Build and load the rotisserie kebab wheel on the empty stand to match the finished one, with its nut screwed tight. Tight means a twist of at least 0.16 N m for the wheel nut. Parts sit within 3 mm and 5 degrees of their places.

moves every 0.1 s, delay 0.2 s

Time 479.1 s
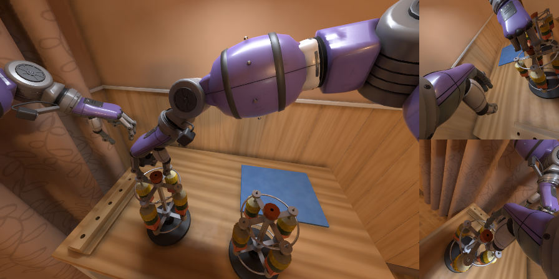C535 R467575317500600500400500504015t501527625i529570626m507545570r490541563e559506297 L432568348510599513408514464039t515480624i524426625m507426625r490460566e387520266

Rt508510500i493490498
Rt509506501i495494499
Ri495494498
Rt510504500i494494498
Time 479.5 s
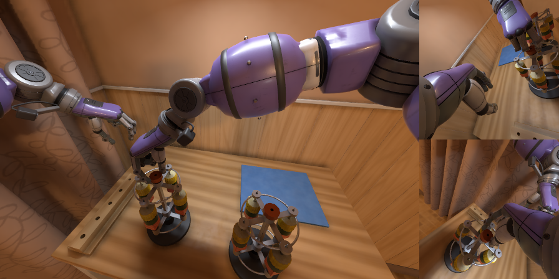C535 R467574317500600500400500504003t498535624i530562625m507545570r490541563e559505297 L432568348510599513408514464039t515480624i524426625m507426625r490460566e387520266

Rt511505499i493495498
Rt513505498i493495497
Rt513506497i492494497
Rt513508497i493493497
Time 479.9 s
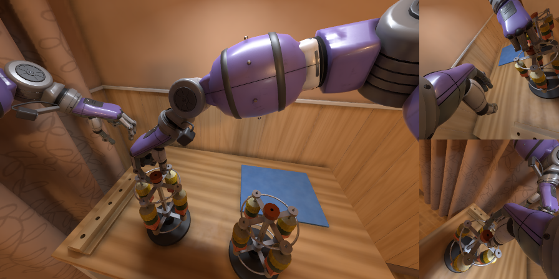C535 R467574317500600500400500504009t502531625i525565626m507545570r490541563e559506297 L432568348510599513408514464039t515480624i524426625m507426625r490460566e387520266

Rt511510497i494492498
Rt509511497
Rt504500500i497502501
Rt502496500i498505500
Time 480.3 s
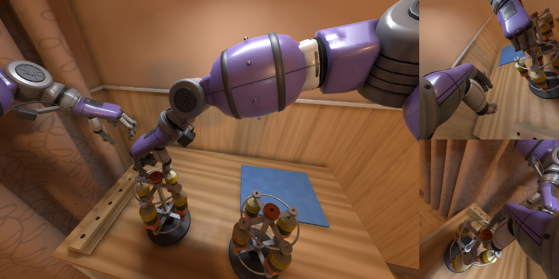C535 R467575317500600500400500504014t513527625i516568625m507545570r490541563e559506297 L432568348510599513408514464039t515480624i524426625m507426625r490460566e387520266

Rt500496500
Rt494498500i505503500
Rt487502500i513499500
Rt482507500i517494500
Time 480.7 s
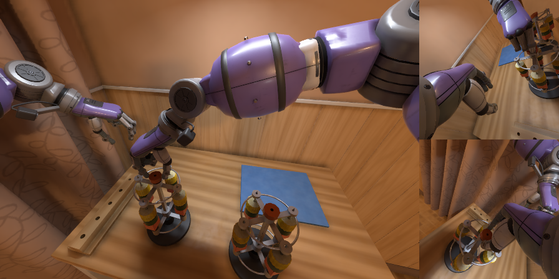C535 R467574317500600500400500504020t516524625i514573625m507545570r490541563e559506297 L432568348510599513408514464039t515480624i524426625m507426625r490460566e387520266

Rt485509499i514491500
Rt495509499i506491499
Rt504510500i498490499
Rt508511500i493490498
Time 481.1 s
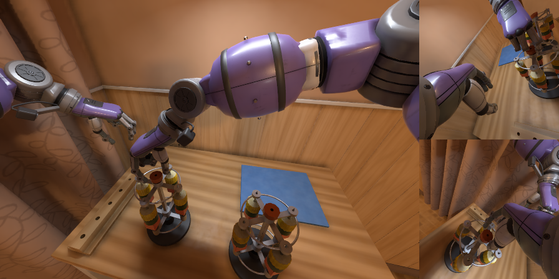C535 R467575317500600500400500504010t496530625i533566626m507545570r490541563e559506297 L432568348510599513408514464039t515480624i524426625m507426625r490460566e387520266

Rt509507500
Rt509506500i495494498
Rt510505500i495494498
Rt511505499i494495497
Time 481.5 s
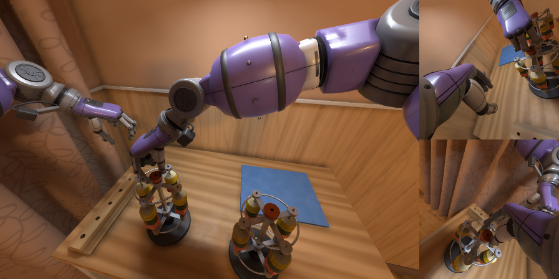C535 R467574317500600500400500504004t499535625i530562626m507545570r490541563e559506297 L432568348510599513408514464039t515480624i524426625m507426625r490460566e387520266

Rt512505498i493494497
Rt513506498i492494498
R500500500t512507498i492493498
Rt512509498i493492498
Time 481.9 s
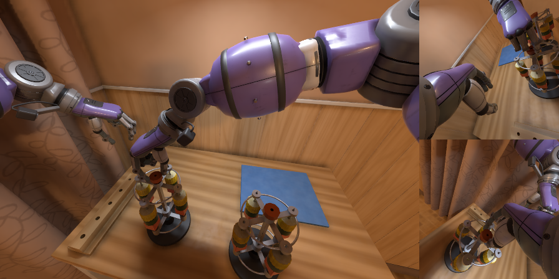C535 R467575317500600500400500504010t505530625i525566625m507545570r490541563e559506297 L432568348510599513408514464039t515480624i524426625m507426625r490460566e387520266

hold
Rt505501499i497502500
Rt503498499i498504500
Rt502497499i498506500
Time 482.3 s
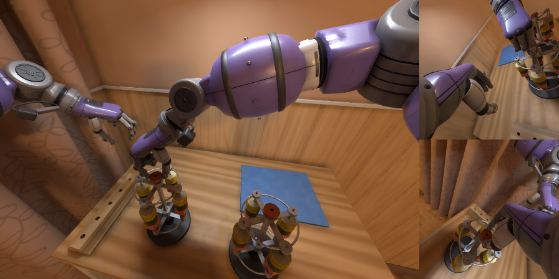C535 R467575317500600500400500504015t514526625i516568625m507545570r490541563e559506297 L432568348510599513408514464039t515480624i524426625m507426625r490460566e387520266

Rt498497500i502504500
Rt489500500i509500500
Rt483505500i516495500
Rt483509500i516492500
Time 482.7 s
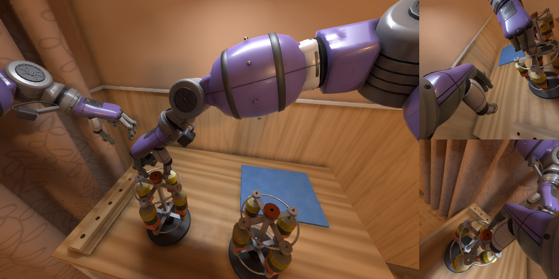C535 R467575317500600500400500504021t514523625i516574626m507545570r490541563e559506297 L432568348510599513408514464039t515480624i524426625m507426625r490460566e387520266

Rt490509499i509491499
Rt500510500i501491499
Rt507510500i495490498
Rt509510500i494490498
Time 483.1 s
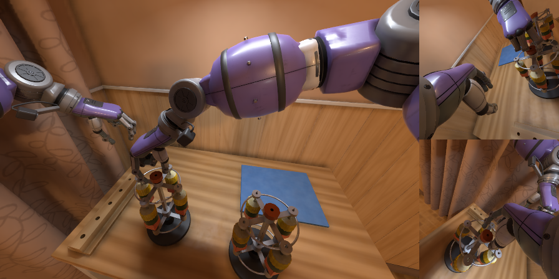C535 R467575317500600500400500504007t496532624i533565625m507545570r490541563e559506297 L432568348510599513408514464039t515480624i524426625m507426625r490460566e387520266

Rt509505500i495494498
Ri494494498
Rt510504500i493495498
Rt512505499i493495498
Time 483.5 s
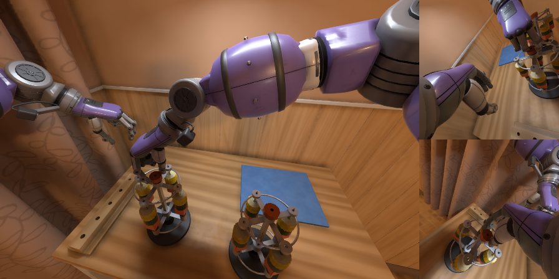C535 R467575317500600500400500504004t499534625i530562625m507545570r490541563e559506297 L432568348510599513408514464039t515480624i524426625m507426625r490460566e387520266

Rt513506498i493495497
Rt513507498i492494498
Rt512508498i493493498
Rt510509497i494492498
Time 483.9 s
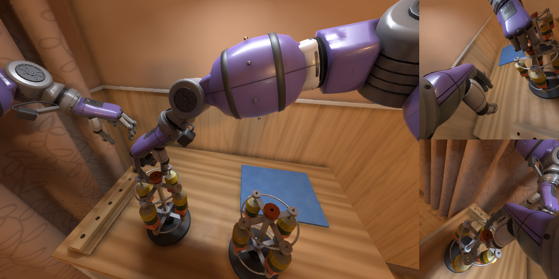C535 R467575317500600500400500504011t506530625i523566625m507545570r490541563e559506297 L432568348510599513408514464039t515480624i524426625m507426625r490460566e387520266

Rt508510497
Rt503498499i498503500
Rt502495500i499506500
Rt500495500i500505500
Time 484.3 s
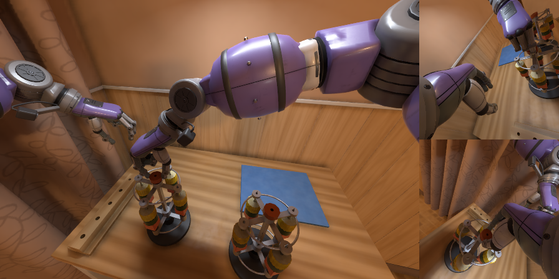C535 R467575317500600500400500504013t515528625i515568625m507545570r490541563e559506297 L432568348510599513408514464039t515480624i524426625m507426625r490460566e387520266

Rt493498500i507503500
Rt485503500i514497500
Rt482508500i517493500
Rt487509499i512491500
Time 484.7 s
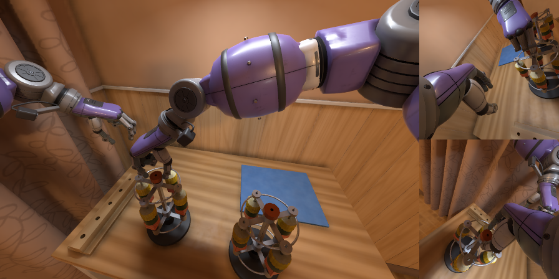C535 R467575317500600500400500504021t512523625i519573625m507545570r490541563e559506297 L432568348510599513408514464039t515480624i524426625m507426625r490460566e387520266

Rt497510499i504491499
Rt505510500i497490499
Rt508510500i493490498
Rt508506501i494493499
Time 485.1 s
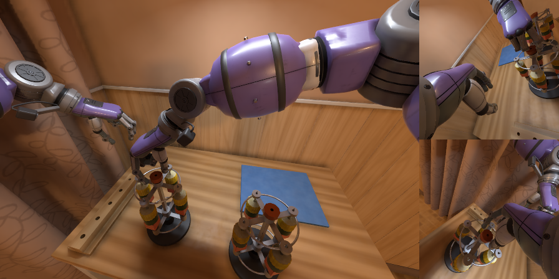C535 R467575317500600500400500504005t497533624i533563625m507545570r490541563e559506297 L432568348510599513408514464039t515480624i524426625m507426625r490460566e387520266

R500501500t509505500i495494498
Rt510505500i495495498
Rt511505499i493495498
Rt512505498i492495497
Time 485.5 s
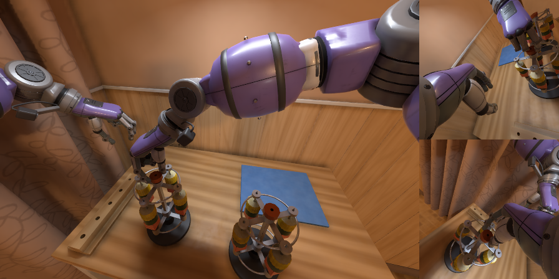C535 R467574317500600500400500504005t500533625i529563626m507545570r490541563e559506297 L432568348510599513408514464039t515480624i524426625m507426625r490460566e387520266

Rt513506498i492494498
Rt514508498i493494498
Rt514509498i494493498
Rt513509498i496492498
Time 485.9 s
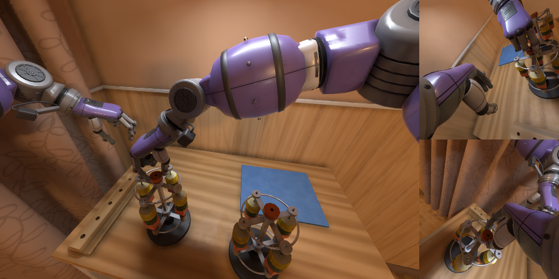C535 R467575317500600500400500504011t505529624i521567626m507545570r490541563e559506297 L432568348510599513408514464039t515480624i524426625m507426625r490460566e387520266

Rt509508498i498493498
Rt505500500i499500500
Rt505493500i499507500
Rt505492500i499508500
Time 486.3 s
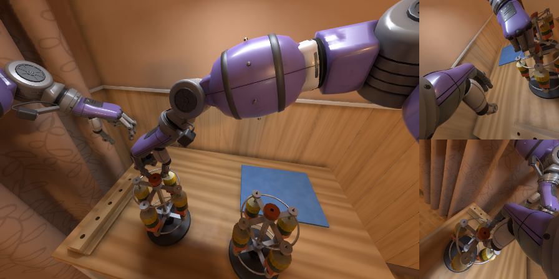C535 R467575317500600500400500504009t512531624i515566625m507545570r490541563e559506297 L432568348510599513408514464039t515480624i524426625m507426625r490460566e387520266

Rt503495500
hold
Rt498499500
Ri501500500
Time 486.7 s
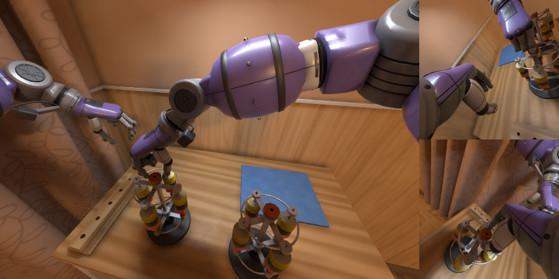C535 R467575316500600500400500504021t517523624i514574625m507545570r490541563e559506297 L432568348510599513408514464039t515480624i524426625m507426625r490460566e387520266

Rt500499500i500499500m500500501
Rt500499500i501498500m500499504r500499503
Rt500499500r500499504
Ri500499500
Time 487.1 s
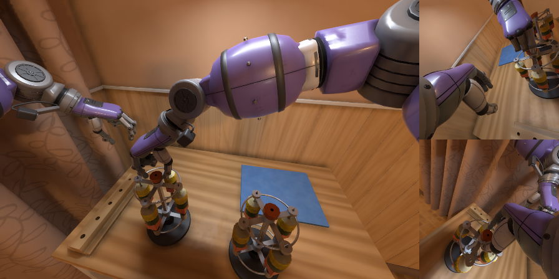C535 R467575316500600500400500504021t515522624i515574625m507545571r490541563e559506297 L432568348510599513408514464039t515480624i524426625m507426625r490460566e387520266

Rr500500501
R500500500500498500500
R500499500500497500500
R500500500500496500500
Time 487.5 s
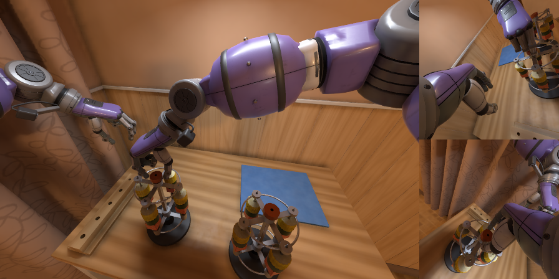C535 R467575317500600500400500504021t515522624i515572625m507544574r490540566e559506297 L432568348510599513408514464039t515480624i524426625m507426625r490460566e387520266

R500500500500495500500
R500500500500493500500
R500500500500491500500
R500500500500491500500
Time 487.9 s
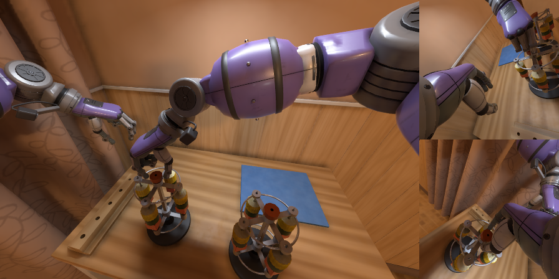C535 R467574317500600500400500497021t515522624i515572625m507544574r490540566e559509299 L432568348510599513408514464039t515480624i524426625m507426625r490460566e387520266

R500500500500492500500
R500500499500492500500
R500501499500492500500
R500500499500493500500
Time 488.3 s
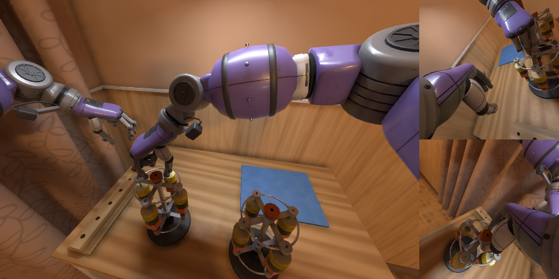C535 R467575316500600500401500483021t515522624i515572625m507544574r490540566e559514300 L432568348510599513408514464039t515480624i524426625m507426625r490460566e387520266

R500501500500495500500
R500500500500496500500
R500500500500497500500
R500500500
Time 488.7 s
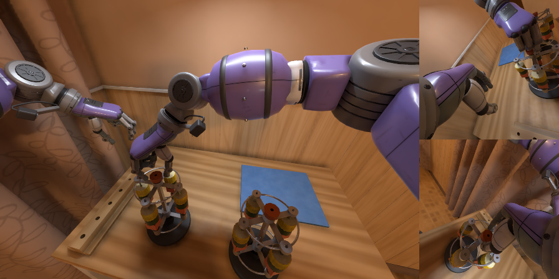C535 R467575316500600500403500474021t515522624i515572625m507544574r490540566e558517301 L432568348510599513408514464039t515480624i524426625m507426625r490460566e387520266

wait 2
Rt500502500i500498500
Rt500505500i500496500
hold
Rt500504500i500496500
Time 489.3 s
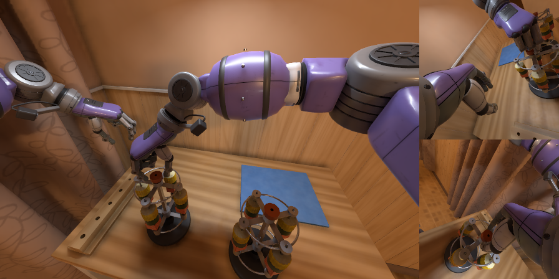C535 R467575316500600500404500472020t515523624i515571625m507544574r490540566e558517301 L432568348510599513408514464039t515480624i524426625m507426625r490460566e387520266

Rt499500500i501500500
Rt501511497i502489497m499500499r500500498
Rt502522493i503478493m500500497r500500497
Rt503530489i504471489r500500497
Rm500500497r500500497
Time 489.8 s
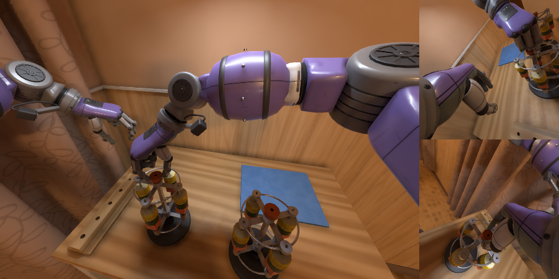C535 R467575316500600500404500472013t516527624i515568625m506544572r490540564e558517301 L432568348510599513408514464039t515480624i524426625m507426625r490460566e387520266

Rm500500497r500500497
Rt503529489m500500497r500500497
Rm500500497r500500497
hold
Rm500500497r500501497
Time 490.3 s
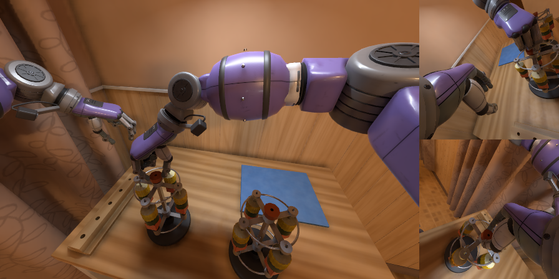C535 R467575316500600500404500472013t516528624i515568625m507544568r490540560e558517301 L432568348510599513408514464039t515480624i524426625m507426625r490460566e387520266

R500500500500501500500
R500500500500502500500m500500497
R500500500500503500500m500501498r500501499e500494498
R500500500500503500500
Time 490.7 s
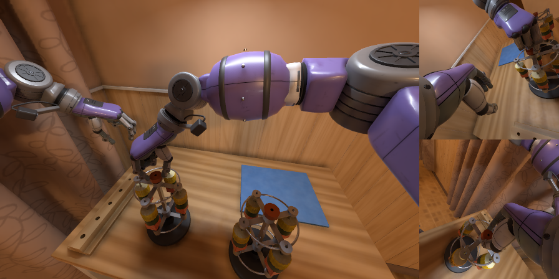C535 R467575316500600500404500473013t515528624i515568625m507544565r490541557e558517301 L432568348510599513408514464039t515480624i524426625m507426625r490460566e387520266

R500499500500502500500
R500499500500502500500r500501499
R500499500500503500500
R500499500500503500500
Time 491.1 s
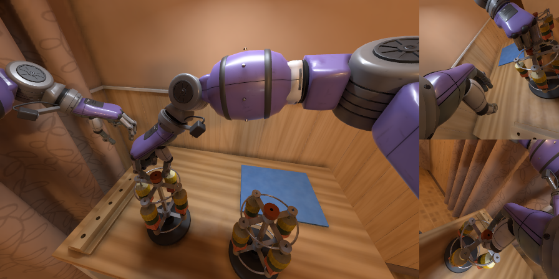C535 R467575317500600500403500476013t515528624i515568625m507545563r490542556e558516301 L432569349510599513408514464039t515480624i524426625m507426625r490460566e387520266

R500499500500503500500
R500500500500503500500
R500499500500503500500
hold
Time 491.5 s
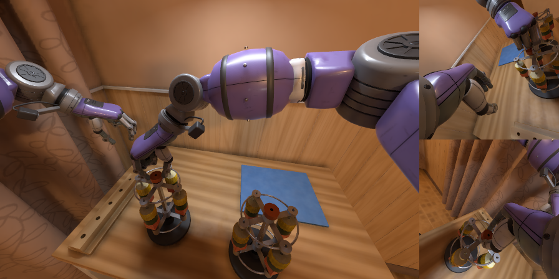C535 R467575316500600500402500481013t515528624i515568625m507545563r490543555e559514300 L432569349510599513408514464039t515480624i524426625m507426625r490460566e387520266

R499499500500502500500
R499499500500503500500
R500500500500503500500
R500500500500503500500
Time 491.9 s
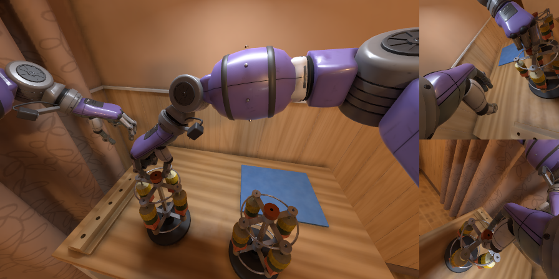C535 R467575316500600500401500485013t515528624i515567625m507545563r490543555e559513300 L432569349510599513408514464039t515480624i524426625m507426625r490460566e387520266

R500500500500503500500
R500500500500503500500
R500500500500503500500
R499500500500503500500t507529489
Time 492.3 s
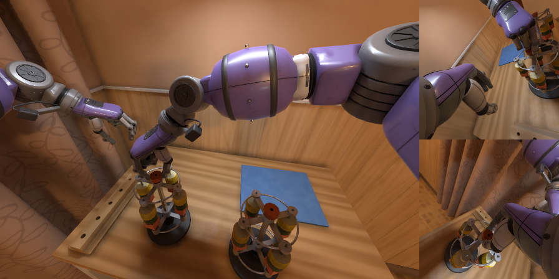C535 R467575316500600500401500489013t513528624i516568625m507545563r490543555e559512299 L432569349510599513408514464039t515480624i524426625m507426625r490460566e387520266

R499500500501503500500
R500500500500503500500
R500500500500503500500
hold
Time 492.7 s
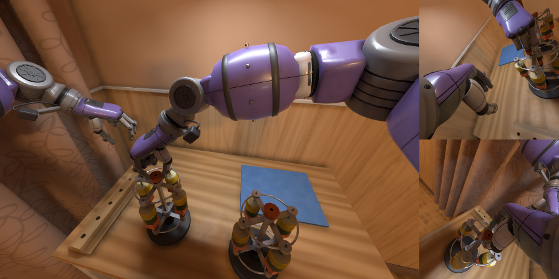C535 R467575316500600501400500493013t513528624i516567625m507545563r490543555e559511299 L432569349510599513408514464039t515480624i524426625m507426625r490460566e387520266

R500500501500502500500
hold
R500500501500502500500t509529489
hold
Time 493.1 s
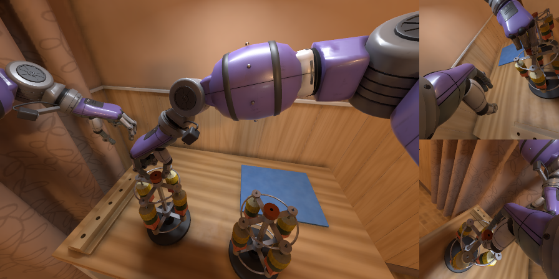C535 R467575316500600500400500496013t513528624i516567625m507545563r490543555e559510299 L432569349510599513408514464039t515480624i524426625m507426625r490460566e387520266

hold
R499500500500501500500
R499500500500502500500
hold
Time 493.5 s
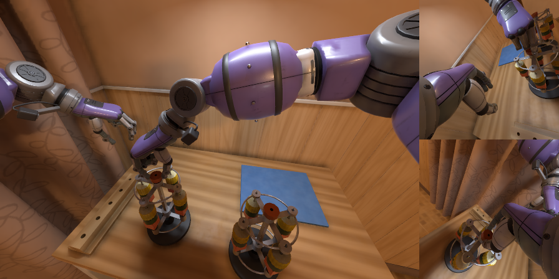C535 R467575317500600500400500497013t514528624i516567625m507545563r490543555e559509299 L432569349510599513408514464039t515480624i524426625m507426625r490460566e387520266

hold
R500500500500501500500
R500500501500502500500
hold
